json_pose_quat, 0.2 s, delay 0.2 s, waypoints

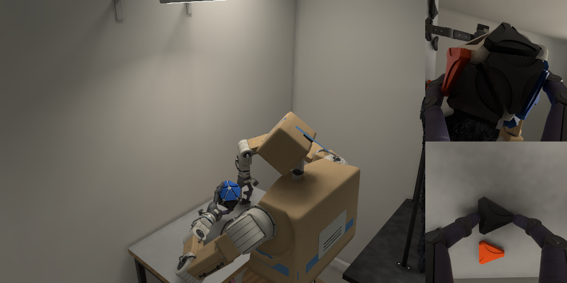R 490 -258 41, 0 3 -100, 3 100 3, 42, tips 0 -29 146, 0 30 147. L 445 -84 164, 18 -96 22, 24 26 94, 115, tips 0 65 148, 0 -67 148. Base. Camera -529 935 1020, 67 -64 -38, -71 -70 -5
{"right": {"position": [0.490, -0.258, 0.041], "rotation": [0.000, -0.014, -1.000, -0.015], "gripper": 0.042, "thumb": [0.000, -0.029, 0.146], "index": [0.000, 0.030, 0.147]}, "left": {"position": [0.445, -0.084, 0.164], "rotation": [0.781, 0.607, 0.146, -0.040], "gripper": 0.115, "thumb": [0.000, 0.065, 0.148], "index": [0.000, -0.067, 0.148]}, "base": [0.000, 0.000, 0.000]}

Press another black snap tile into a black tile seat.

{"right": {"position": [0.486, -0.255, 0.111], "rotation": [0.024, -0.073, -0.988, -0.133], "gripper": 0.027, "thumb": [0.000, -0.020, 0.144], "index": [0.000, 0.016, 0.143]}, "left": {"rotation": [0.808, 0.575, 0.127, -0.004], "gripper": 0.100, "thumb": [0.000, 0.035, 0.150], "index": [0.000, -0.019, 0.151]}}
